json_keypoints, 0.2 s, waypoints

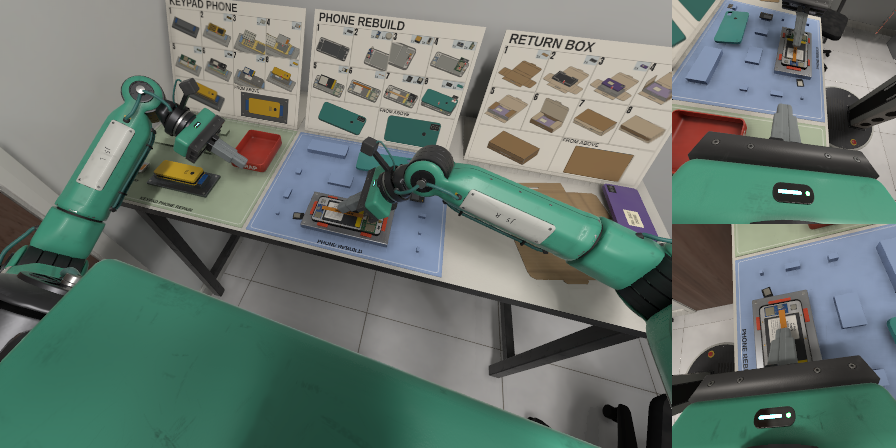R 502 145 42, -5 70 -71, 100 7 0, 0. L 502 394 98, 6 -82 -57, -100 -8 0, 0. Base. Camera 123 27 533, 54 20 -81, 34 -94 0
{"right": {"points": [507.6, 61.1, 127.9, 491.5, 144.4, 42.5, 511.5, 145.8, 42.4]}, "left": {"points": [494.3, 492.0, 166.4, 492.1, 393.1, 97.8, 512.0, 394.6, 97.9]}, "base": [0.0, 0.0, 0.000]}

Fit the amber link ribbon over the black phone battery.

{"right": {"points": [507.7, 60.5, 122.9, 491.7, 144.0, 37.5, 512.0, 145.4, 37.5]}, "left": {"points": [494.3, 491.8, 166.6, 491.8, 392.9, 97.9, 512.2, 394.5, 98.0]}}
